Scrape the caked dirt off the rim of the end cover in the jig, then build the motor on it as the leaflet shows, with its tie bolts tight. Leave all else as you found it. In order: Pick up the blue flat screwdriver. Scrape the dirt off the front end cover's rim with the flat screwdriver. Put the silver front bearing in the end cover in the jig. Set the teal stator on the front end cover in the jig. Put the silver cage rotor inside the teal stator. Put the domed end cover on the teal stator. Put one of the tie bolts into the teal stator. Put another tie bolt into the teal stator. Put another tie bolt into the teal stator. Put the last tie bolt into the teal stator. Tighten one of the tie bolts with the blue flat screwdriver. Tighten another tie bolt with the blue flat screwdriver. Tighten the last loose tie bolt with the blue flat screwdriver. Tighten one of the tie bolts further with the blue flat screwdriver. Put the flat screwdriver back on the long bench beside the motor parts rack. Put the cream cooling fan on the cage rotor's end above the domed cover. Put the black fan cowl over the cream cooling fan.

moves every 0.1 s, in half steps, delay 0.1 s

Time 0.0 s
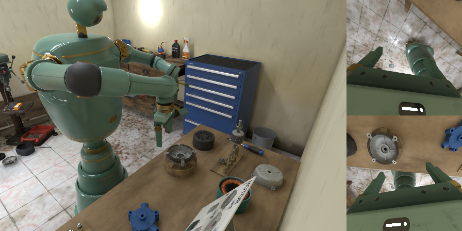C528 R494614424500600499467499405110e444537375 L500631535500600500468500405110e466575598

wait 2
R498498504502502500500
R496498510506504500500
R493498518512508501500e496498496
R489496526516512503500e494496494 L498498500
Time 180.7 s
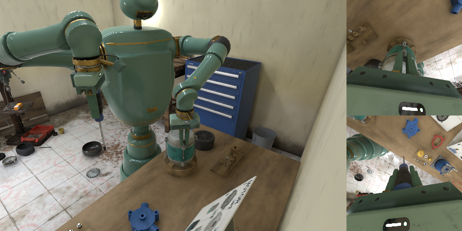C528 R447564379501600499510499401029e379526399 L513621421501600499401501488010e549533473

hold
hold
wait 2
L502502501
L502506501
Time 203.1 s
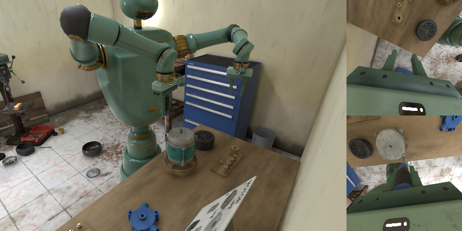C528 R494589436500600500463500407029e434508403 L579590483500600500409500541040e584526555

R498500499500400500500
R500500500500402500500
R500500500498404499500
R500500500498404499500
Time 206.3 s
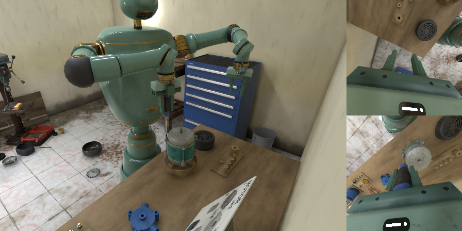C528 R494590436502600500595498532029e434535395 L579590484500600500409500541040e584526555

R496504499499606502500
R497504500500608503500
R497504500500610503500
R496504502500608503500
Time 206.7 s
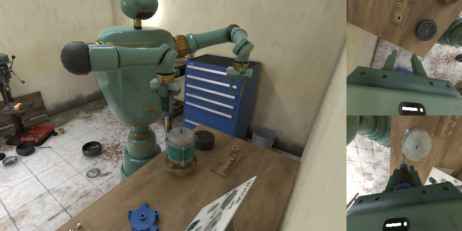C528 R494590436501600499589499454029e434526396 L579590484500600500409500541040e584526555

R494504501502610501500
R496504502502608501500
R496504502502608501500e504462515
R496504502502608501500
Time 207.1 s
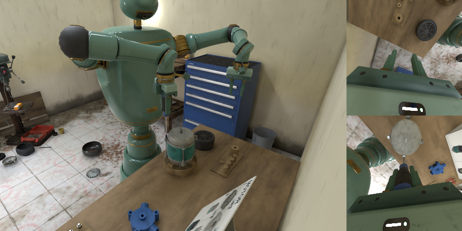C528 R494590436501600499527498404029e434516399 L579590484500600500409500541040e584526555

R496504502502608501500
R498504503502610501500
R498504503502610501500
R498504503502608501500
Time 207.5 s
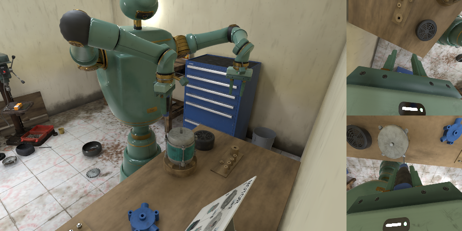C528 R494590436500600499458499409029e434509403 L579590484500600500409500541040e584526555

R498504503502606501500
R498504503502610501500
R499504504502610501500
R500504503502608501500
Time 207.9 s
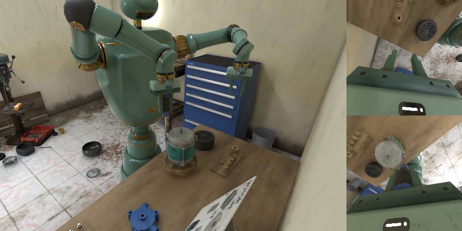C528 R494590436500600499402499478029e437497412 L579590484500600500409500541040e584526555

R499504502502608501500
R499504502502602501500
R499504502500564500500
hold
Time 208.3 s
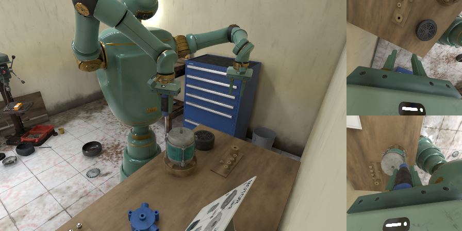C528 R494590436500600500409500542029e440490420 L579590484500600500409500541040e584526555

R498504499502506501500
hold
hold
R497498500
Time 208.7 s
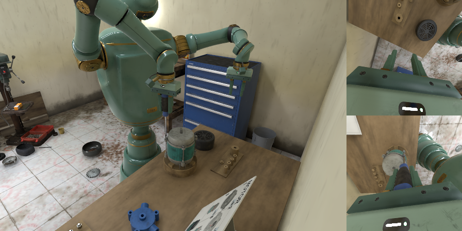C528 R494590436500600501410499544029e440490420 L579590484500600500409500541040e584526555

R497494500499494502500
R498494499499456502500
R500496500500416500500
R498498499501400498500
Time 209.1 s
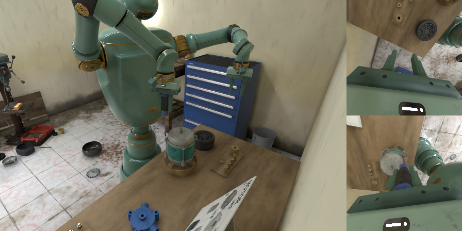C528 R494589436499600500401499512029e438493415 L579590484500600500409500541040e584526555

R497500498500396500500
R498500499500394500500
R500500500500394500500
R500500500500396500500
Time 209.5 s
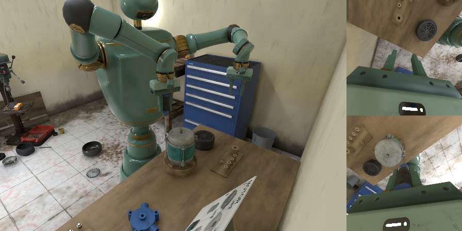C528 R494589436499600499423499436029e435503406 L579590484500600500409500541040e584526555

R498500499500396500500
R498500499500394500500
R501500498500394500500
R501500498500394500500
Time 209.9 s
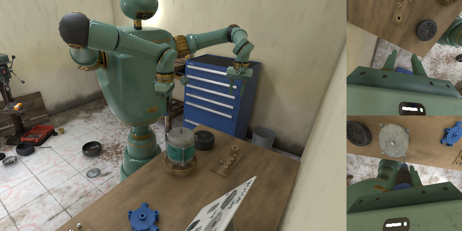C528 R494589436500600499493499400029e434513401 L579590483500600500409500541040e584526555

R500500500500394500500
R500500500500396500500
R500500500500394500500
R502500501500394500500
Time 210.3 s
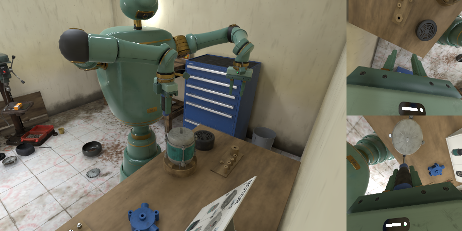C528 R494589436500600500567500426029e433523397 L579590483500600500409500541040e584526555

R502498501498394499500
R502498501498394499500
R502500501500394500500
R500500500500394500500
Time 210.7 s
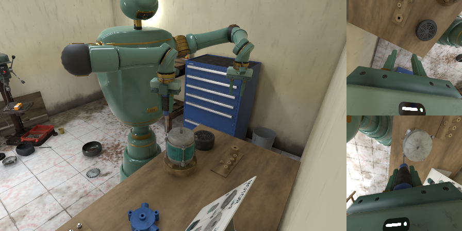C528 R494589436501600500599499488029e434529396 L579590484500600500409500541040e584526555

R499500502500394500500e505550496
R500500503500394500500
R500500503500394500500
R500498503500394500500
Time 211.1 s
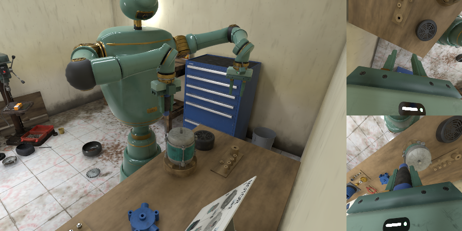C528 R494589436500600501570499572029e435541395 L579590483500600500409500541040e584526555

R498500503500396500500
R498500503500394500500
R499500502500396500500
R498500503500394500500e507548507
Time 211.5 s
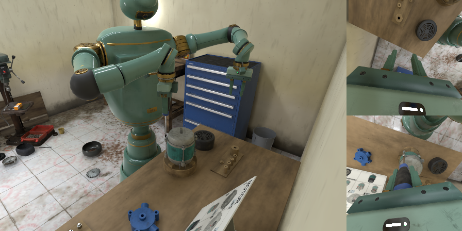C528 R494589436500600501497499600029e436549396 L579590483500600500409500541040e584526555

R498500503500400500500
R499504502500438500500
R500508500500488500500
R500506500500544500500
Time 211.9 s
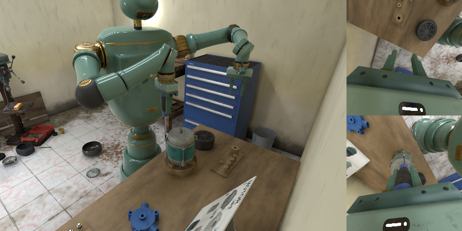C528 R494590436499600501453499588029e437556397 L579590484500600500409500541040e584526555

R500504500500586500500
R500504500500604500500e493468493
R500504497500608500500
R500504497500608500500
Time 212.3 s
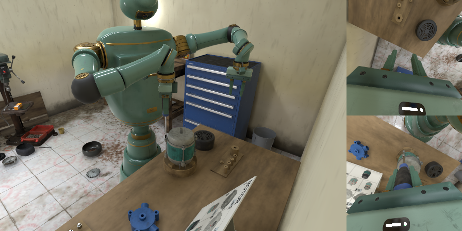C528 R494590436501600501522499598029e436549395 L579590484500600500409500541040e584526555

R498504499499610502500
R498504499500608503500
R498504499500608503500e496460499
R498504499500608503500
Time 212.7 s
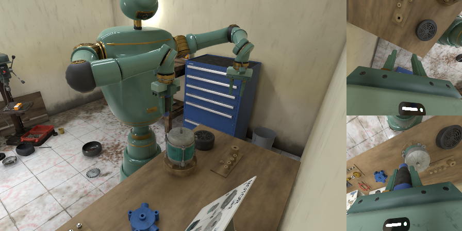C528 R494590436502600500586498551029e434539395 L579590484500600500409500541040e584526555

R497504500500608503500
R496504499500608503500
R496504499502610501500e498462506
R496504499502608501500
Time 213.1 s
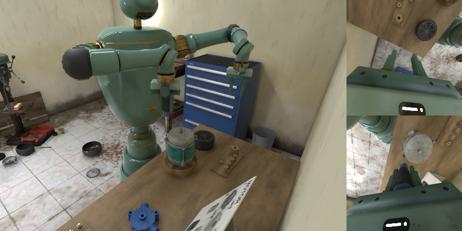C528 R494590436502600500596498472029e433530396 L579590484500600500409500541040e584525555

R496504502500606503500
R496504502500606503500
R496504502500608503500
R496504502502608501500
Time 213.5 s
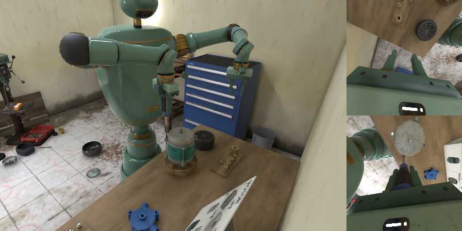C528 R494590436501600498546498411029e434520398 L579590484500600500409500541040e584525555

R496504502502608501500
R496504502502608501500
R498504503503608502500
R498504503503608502500
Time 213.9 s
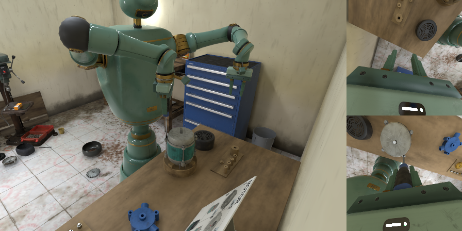C528 R494590436501600499468499405029e434511402 L579590484500600500409500541040e584525555

R498504503502610501500
R498504503502608501500
R498504503502608501500
R500504503502608501500
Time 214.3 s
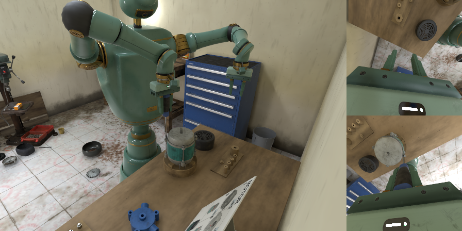C528 R494590436500600499409500459029e436501408 L579590484500600500409500541040e584525555

R500504503502608501500
R500504503502608501500
R499504502502600501500
R499504502502562501500
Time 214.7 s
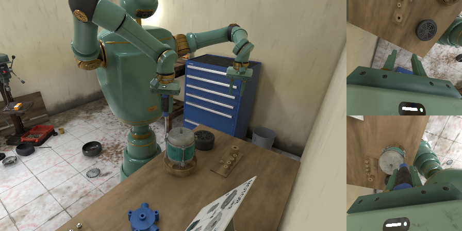C528 R494590436500600500407500536029e439492416 L579590484500600500409500541040e584525555

hold
hold
R497504500502502501500
hold
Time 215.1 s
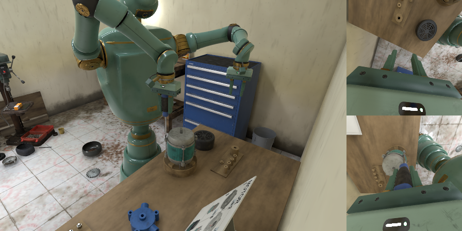C528 R494590436500600500410500544029e440491417 L579590484500600500409500541040e584525555

hold
R497500500
R497494500502494501500
R497494500499456502500
R498496499500414500500
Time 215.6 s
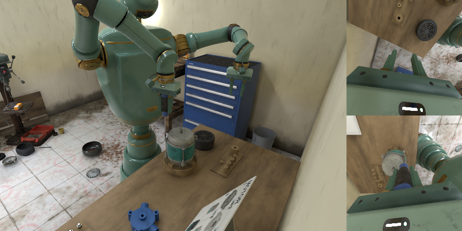C528 R494590436499600501408499538029e439492416 L579590484500600500409500541040e584525555

R498498499500398500500
R500500497500396500500
R498500499500396500500
R498500499500396500500
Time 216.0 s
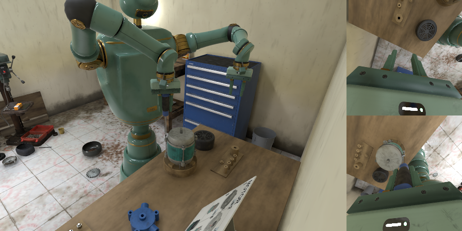C528 R494589436499600500407499463029e436502407 L579590483500600500409500541040e584525555

R498500499500394500500
R498500499500394500500
R500498500500394500500
R500498500500394500500
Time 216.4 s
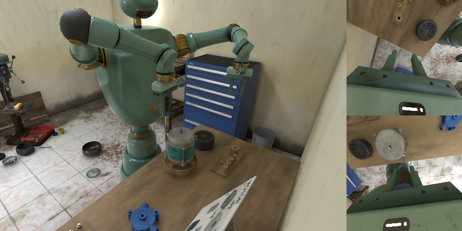C528 R494589436500600499463499407029e434512401 L579590483500600500409500541040e584525555

R500500500500394500500
R500500500500396500500
R501500498500396500500
R502500501500394500500
